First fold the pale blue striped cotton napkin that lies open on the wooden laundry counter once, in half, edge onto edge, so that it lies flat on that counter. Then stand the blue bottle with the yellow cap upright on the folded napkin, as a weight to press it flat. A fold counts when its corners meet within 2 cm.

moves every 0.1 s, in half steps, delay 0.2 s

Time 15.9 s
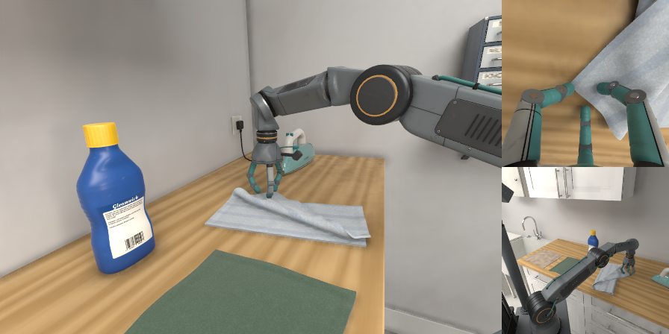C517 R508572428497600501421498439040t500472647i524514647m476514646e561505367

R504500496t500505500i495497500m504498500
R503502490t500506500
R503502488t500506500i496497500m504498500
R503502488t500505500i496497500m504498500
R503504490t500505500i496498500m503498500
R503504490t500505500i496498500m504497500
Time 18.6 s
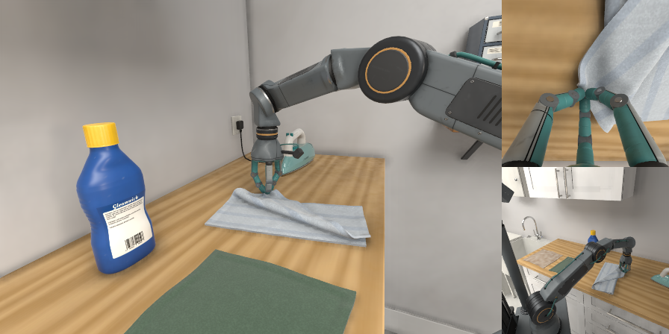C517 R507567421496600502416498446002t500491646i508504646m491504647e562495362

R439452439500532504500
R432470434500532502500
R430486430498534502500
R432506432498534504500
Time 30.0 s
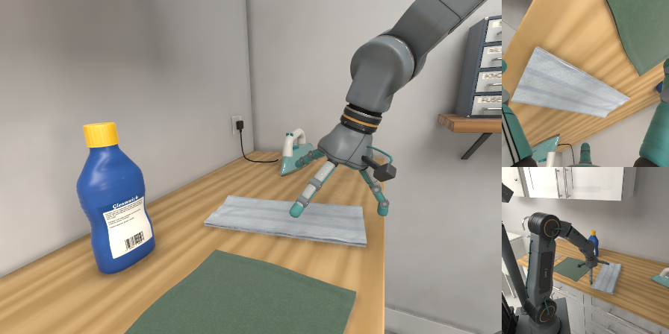C517 R530552361467592520408464517142t500391627i595555629m405555629e600445313

R420482477504520542500
R428484478503518538500
R434486480501514534500
R434486480501514534500
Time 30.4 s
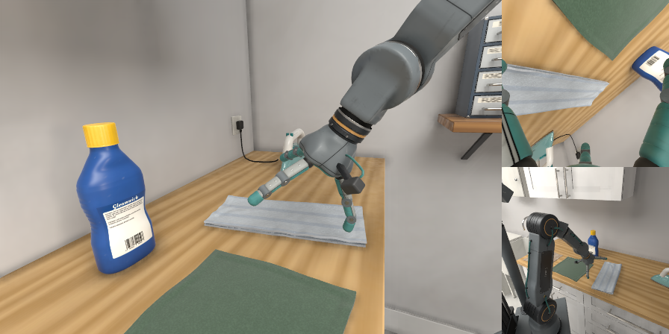C517 R515548358448581528423441526142t500391627i595555629m405555629e598445311

R426488476499514536500
R418490475497516540500
R413492473496516543500
R412494475496516545500
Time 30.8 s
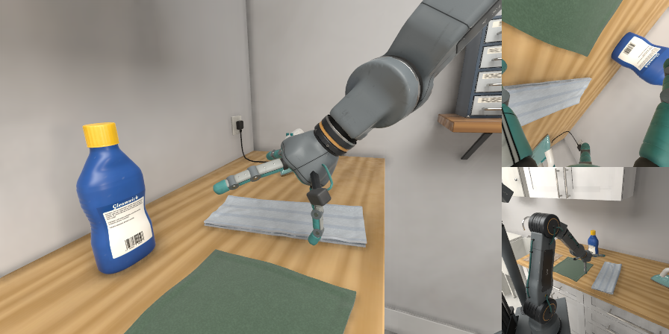C517 R502546355435568534440427533142t500391627i595555629m405555629e592446311

R410496476498514544500
R410498476498514544500
R410498476498512546500
R412498475498512546500
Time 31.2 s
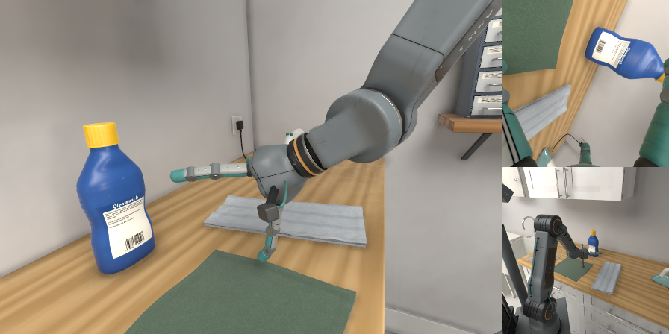C517 R485545350424551540465415540142t500391627i595555629m405555629e580451310

R414500475498510546500
R416500477498510546500
R418500479500508546500
R424500480500506544500
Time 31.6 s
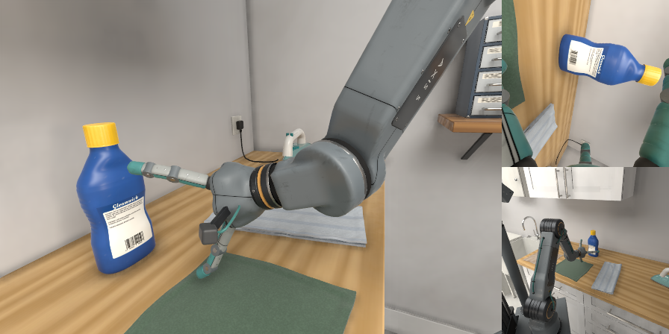C517 R468544346416529546492410543142t500391627i595555629m405555629e564460309

R436500481501504538500
R453500486501502530500
R475500492
hold
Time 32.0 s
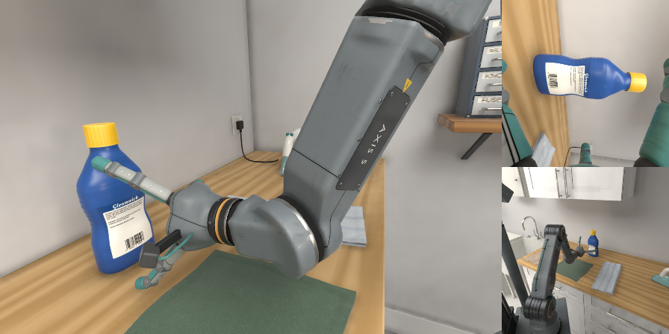C517 R454544342413507550518412544142t500391627i595555629m405555629e550472306

R500498502502500502500
R502498502
hold
R498498502
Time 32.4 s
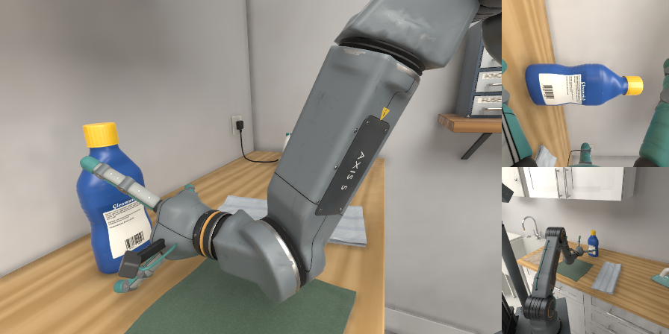C517 R451544341413500550525413543142t500391627i595555629m405555629e546476305

R485506509500502500500
R467514519500504500500
R450520530
R439518537
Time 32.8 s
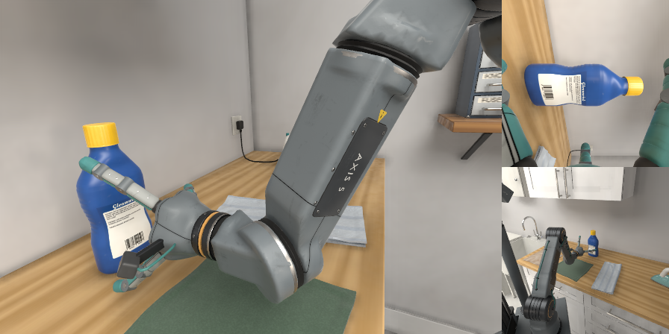C517 R450544342414500550525413543142t500391627i595555629m405555629e546477306

R435514544
R437510543
R447504541
R461500533500500500500
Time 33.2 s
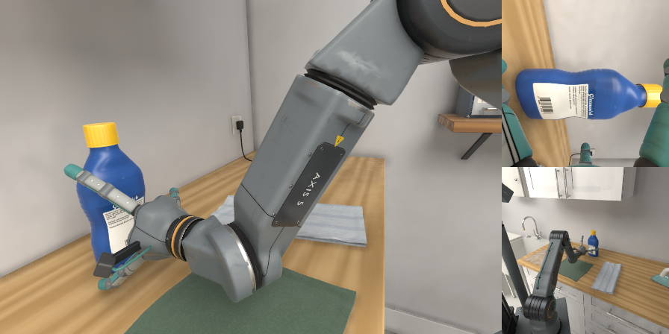C517 R439547348414500552526413542142t500391627i595555629m405555629e540485309

R478498520
hold
hold
hold
